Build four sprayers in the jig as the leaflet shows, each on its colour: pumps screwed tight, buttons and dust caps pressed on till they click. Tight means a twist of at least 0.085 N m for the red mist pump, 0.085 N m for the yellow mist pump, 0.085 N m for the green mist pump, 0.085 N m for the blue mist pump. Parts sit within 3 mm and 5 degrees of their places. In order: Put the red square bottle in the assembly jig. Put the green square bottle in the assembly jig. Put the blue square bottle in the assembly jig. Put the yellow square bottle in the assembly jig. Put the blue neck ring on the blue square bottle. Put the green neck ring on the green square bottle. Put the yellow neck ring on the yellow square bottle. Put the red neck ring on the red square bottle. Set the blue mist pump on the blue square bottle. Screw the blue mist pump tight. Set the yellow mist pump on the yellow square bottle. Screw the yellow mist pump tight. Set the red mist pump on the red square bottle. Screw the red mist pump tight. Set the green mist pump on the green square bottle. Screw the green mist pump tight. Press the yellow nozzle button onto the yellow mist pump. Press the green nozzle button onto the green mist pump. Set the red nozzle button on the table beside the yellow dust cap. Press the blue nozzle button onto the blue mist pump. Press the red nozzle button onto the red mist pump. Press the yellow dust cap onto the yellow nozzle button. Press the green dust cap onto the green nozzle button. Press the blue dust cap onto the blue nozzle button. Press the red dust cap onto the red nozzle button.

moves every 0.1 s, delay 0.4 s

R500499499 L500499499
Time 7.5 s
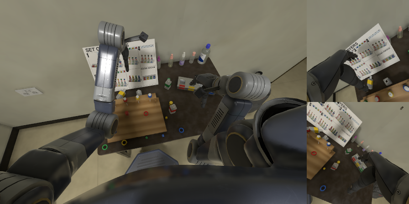C562 R548615320499600500478500598096t515488623i521606624m504606625r487607622l472604602e546631261 L465612366500600500523500403096t515512623i521394624m504394625r487393622l472396602e454610283

hold
Le491499502
Le485499503
L497500499
L491502499500499500500e491501500
L483504499500498500500
L470506499500497500500
L459508498500496500500
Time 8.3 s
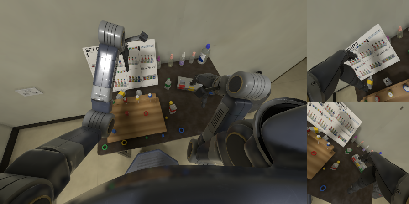C562 R548615320499600500478500598096t515488623i521606624m504606625r487607622l472604602e546631261 L465612366499600500523500403096t515512623i521394624m504394625r487393622l472396602e450610284

L452511495500495500500
L449511491501495500500
L449512485500495500500
L450512481500495500500
L450511479500495500500
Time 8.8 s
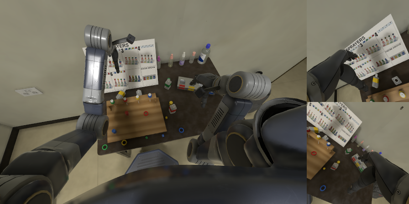C562 R548615320499600500478500598096t515488623i521606624m504606625r487607622l472604602e546631261 L447616366499600500529500404096t515512623i521394624m504394625r487393622l472396602e443613280

L450509477500494500500
L452508473500494500500
R500500499 L454508470500494500500
L457509467500495500500
L460509464500495500500
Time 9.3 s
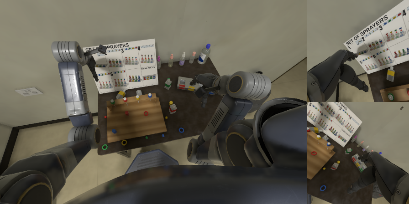C562 R548615320499600500478500598096t515488623i521606624m504606625r487607622l472604602e546631261 L419622356500600500538500408096t515512623i521394624m504394625r487393622l472396602e436619271

L462509461500494501500
L465509460500494501500
L468508457499494500500
L471508455499494500500
L474508453500494500500
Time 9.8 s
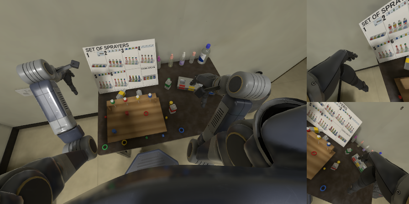C562 R548615320499600500478500598096t515488623i521606624m504606625r487607622l472604602e546631261 L396628337500600500548501412096t515512623i521394624m504394625r487393622l472396602e433625259

L477508451500494500500
L482507449500494500500
L486507448499494500500
L489508447499494500500
L492508447500494500500
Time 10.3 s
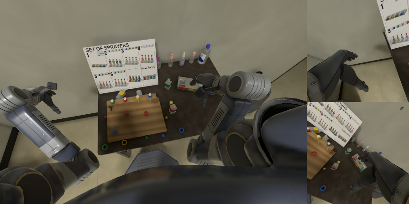C562 R548615321499600500478500598096t515488623i521606624m504606625r487607622l472604602e546631262 L380632312500600500558501419096t515512623i521394624m504394625r487393622l472396602e436629247

L496508447500493500500
L501508446499493500500
L506509446499493500500
L510510448500493500500
L514510450500493500500
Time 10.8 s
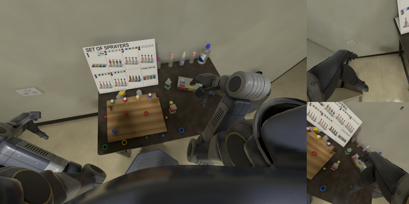C562 R548615321499600500478500598096t515488623i521606624m504606625r487607622l472604602e546631262 L374637283500600500568501426096t515512623i521394624m504394625r487393622l472396602e445631235

L518510454500494500500
L519509461500495500500
L518508469499495500500
L514506479499496499500
L509503487500498499500
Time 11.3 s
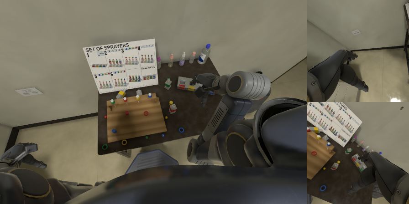C562 R548615321499600500478500598096t515488623i521606624m504606625r487607622l472604602e546631262 L380642255499600500576501436096t515512623i521394624m504394625r487393622l472396602e464629223

L504501494
hold
hold
B499500502
L500500499 B496501511
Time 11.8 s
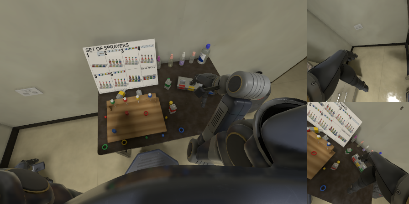C562 R548615321499600500478500598096t515488623i521606624m504606625r487607622l472604602e546631262 L387645245500600500580500440096t515512623i521394624m504394625r487393622l472396602e476624219

B490502526
B484503542
B479504554
B476504562
B475504566
B476504566
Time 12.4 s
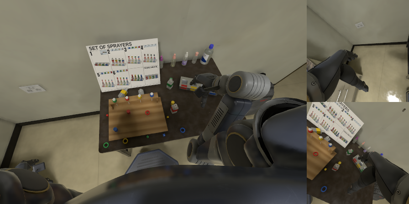C562 R548616320499600500478500598096t515488623i521606624m504606625r487607622l472604602e545631260 L387645244500600499580500440096t515512623i521394624m504394625r487393622l472396602e476624216

B477504561
B481504551
B486503538
B491501524
hold
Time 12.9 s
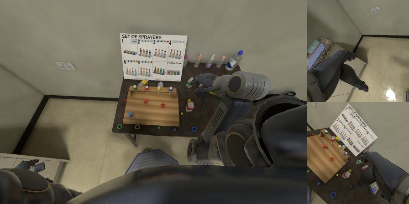C562 R548615321499600500478500598096t515488623i521606624m504606625r487607622l472604602e546631262 L387645245500600500580500440096t515512623i521394624m504394625r487393622l472396602e476624218

hold
hold
hold
hold
hold
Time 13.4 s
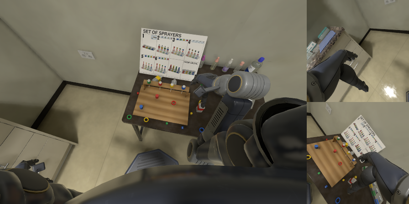C562 R548615321499600500478500598096t515488623i521606624m504606625r487607622l472604602e546631263 L387645245500600500580500440096t515512623i521394624m504394625r487393622l472396602e476624220

hold
hold
hold
hold
Ri501500500r500487501l500497502
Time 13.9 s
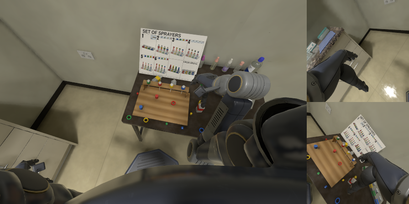C562 R548615321499600500478500598096t515488623i521606624m504606625r487607622l472604602e546631262 L387645245500600500580500440096t515512623i521394624m504394625r487393622l472396602e476624219

Ri502500500m501500500r500460494l502476507
Rm502500500r502439468l506444494
Ri502500500r503448451l507438465
Rr502474452l505460454
Rr501494473l502489463
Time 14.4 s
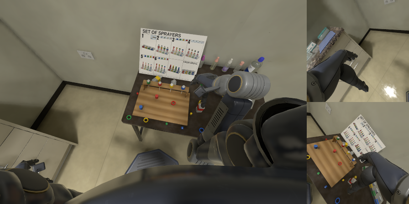C562 R548615321499600500478500598096t515488623i522605624m504606625r487591622l472598605e546631262 L387645245500600500580500440096t515512623i521394624m504394625r487393622l472396602e476624219

Rl500500487
Rl501500497
R503502501r500500499l501500498
R508506503t500502501i500497501m500498500l500501497
R517511506500502500500t500510501i500487501m500490500
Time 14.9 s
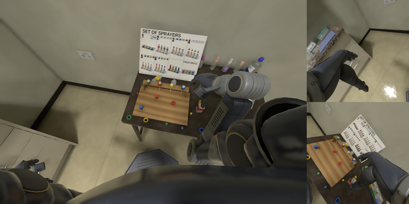C562 R548615321499600500478500598096t515488623i524605624m506606625r490540567l479538562e546631262 L387645245500600500580500440096t515512623i521394624m504394625r487393622l472396602e476624219

R526516511500505500500t500511501i500485501m500488500
R531523515500507500500t500514501i500488500m500488500
R534527517501508500500t500512500i500490500m500488500
R533532516501509500500t500513500i500490500m500488500
R528536513501509499500t500506500i500496500m500489500
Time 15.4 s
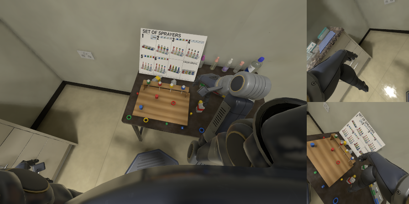C562 R555620324499600500481500598085t515496624i524594626m506598625r490540566l478539560e546631259 L387645245500600500580500440096t515512623i521394624m504394625r487393622l472396602e476624219

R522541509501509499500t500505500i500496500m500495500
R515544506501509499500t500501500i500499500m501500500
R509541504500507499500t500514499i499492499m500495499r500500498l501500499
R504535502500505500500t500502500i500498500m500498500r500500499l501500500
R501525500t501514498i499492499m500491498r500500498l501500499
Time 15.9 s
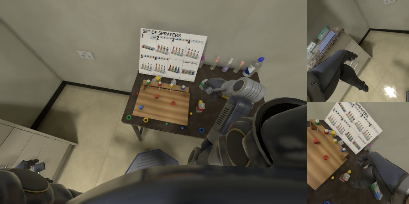C562 R571639332499600500497500600057t515510625i524583626m506582625r490540566l478539560e546631250 L387645245500600500580500440096t515512623i521394624m504394625r487393622l472396602e475624219

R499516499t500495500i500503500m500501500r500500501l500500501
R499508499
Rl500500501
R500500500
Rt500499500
